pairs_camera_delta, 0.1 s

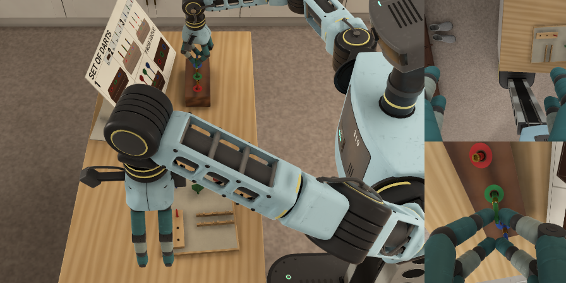R -44 -269 1606, 3 57 82, -96 -21 18, 2, tips 19 -8 131, 19 10 131, -19 7 130, -19 -6 131. L -84 116 769, 1 63 77, -3 -77 63, 112, tips 19 66 131, 19 -66 131, -19 -66 131, -19 66 131. Base. Camera 1194, -1 -63 -78

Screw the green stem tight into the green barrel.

R: position x=+0 y=+1 z=+0 grip=-2 thumb thumb_x=+0 thumb_y=+5 thumb_z=-2 index index_x=+0 index_y=-8 index_z=-4 middle middle_x=+0 middle_y=-6 middle_z=-2 ring ring_x=+0 ring_y=+6 ring_z=-2 | L: position x=+0 y=+0 z=+0 rotation rx=+0.1 ry=+0.0 rz=+0.0 | base forward=+0 left=+0 turn_left=+0.0
